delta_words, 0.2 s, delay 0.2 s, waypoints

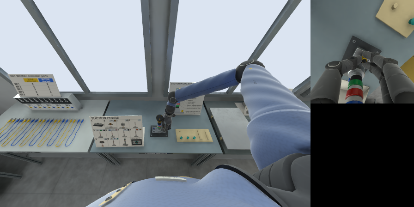R 84 883 482, -13 99 -11, 41 -5 -91, 0, tips 0 -11 175, 15 10 177, -15 11 177. Base. Head -9 48. Camera 949, 0 75 66, 100 0 0

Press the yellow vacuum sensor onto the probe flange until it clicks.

R down 12 near 2 tipaway 0t500513494i500490496m500489496 B500500500 E501500
